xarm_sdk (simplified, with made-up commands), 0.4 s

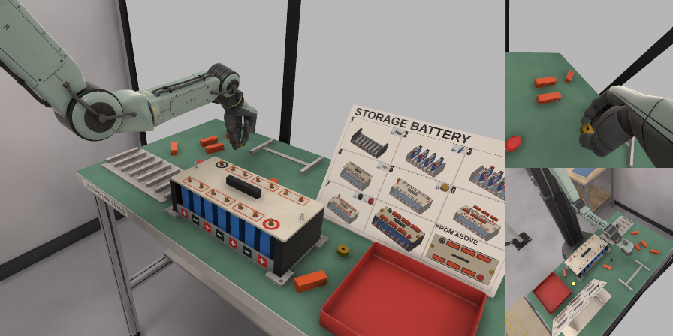R 729 84 945, 0 -1 -100, 93 38 0, 15, tips 19 39 148, 31 72 150, 8 72 149, -14 51 68. Base. Camera 70 -658 1414, 61 62 -49, 72 -69 2
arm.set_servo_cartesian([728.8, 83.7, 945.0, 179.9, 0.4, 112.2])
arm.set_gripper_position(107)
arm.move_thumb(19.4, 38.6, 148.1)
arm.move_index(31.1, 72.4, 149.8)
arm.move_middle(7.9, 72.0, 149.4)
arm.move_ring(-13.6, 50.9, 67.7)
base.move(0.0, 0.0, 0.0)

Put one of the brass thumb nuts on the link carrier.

arm.set_servo_cartesian([659.4, 58.7, 1014.3, 180.1, 0.0, 133.2])
arm.set_gripper_position(0)
arm.move_thumb(21.6, 59.5, 141.1)
arm.move_index(29.0, 61.9, 146.5)
arm.move_middle(7.6, 62.8, 145.7)
arm.move_ring(-13.5, 50.9, 67.6)
